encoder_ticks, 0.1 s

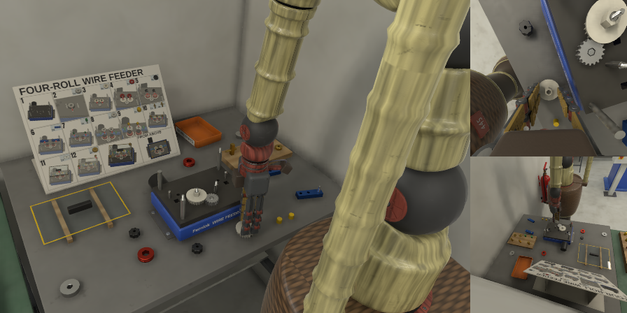R joints -6 10 46 115 0 9 -72, 385 38 41, 0 0 -100, 98 -21 0, 40. Torso joints 278. Base. Camera -198 441 726, 71 -42 -57, -46 -88 8
1980,2156,2573,3356,2047,2155,1231,40,278,0,0,2048

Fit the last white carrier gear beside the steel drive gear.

1980,2162,2578,3352,2046,2147,1232,8,278,0,0,2048
